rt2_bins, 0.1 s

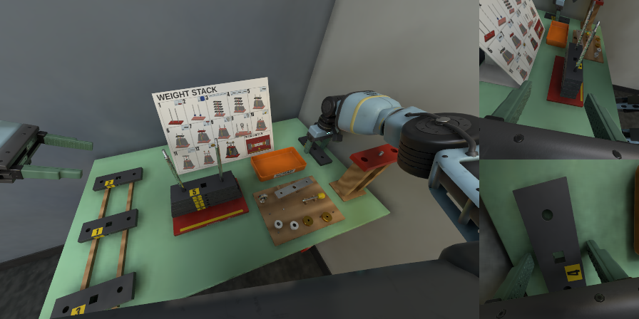R 665 -403 15, 0 0 -100, -19 98 0, 74. L 471 304 260, 17 -83 -53, -98 -20 0, 74. Base. Head -7 49. Camera 202 -9 518, 66 -8 -75, -12 -99 0

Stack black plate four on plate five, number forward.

0 128 128 128 130 128 128 176 128 128 128 128 128 128 84 128 128 128 128 128
